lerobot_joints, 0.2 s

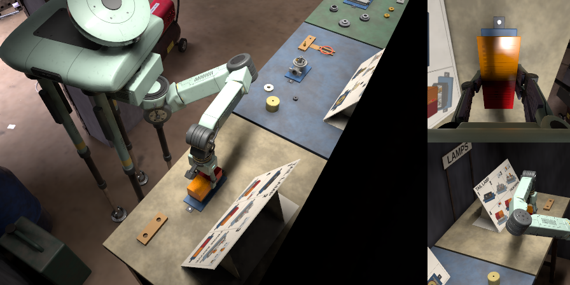R joints -34 110 70 126 62 93 7, 511 -201 72, 0 0 -100, -97 23 0, 57. Torso joints 570. Base. Camera 827 -793 1180, -25 55 -80, 93 37 -4
{"j1.pos": -34.1, "j2.pos": 110.1, "j3.pos": 70.3, "j4.pos": 126.5, "j5.pos": 62.3, "j6.pos": 92.7, "j7.pos": 6.9, "grip.pos": 47, "t1.pos": 569.8, "forward.pos": 0.0, "left.pos": 0.0, "turn_left.pos": 0.0}

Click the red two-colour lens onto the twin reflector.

{"j1.pos": -34.0, "j2.pos": 110.1, "j3.pos": 70.6, "j4.pos": 126.6, "j5.pos": 62.5, "j6.pos": 92.6, "j7.pos": 6.7, "grip.pos": 38, "t1.pos": 569.7, "forward.pos": -0.2, "left.pos": 0.0, "turn_left.pos": 0.0}
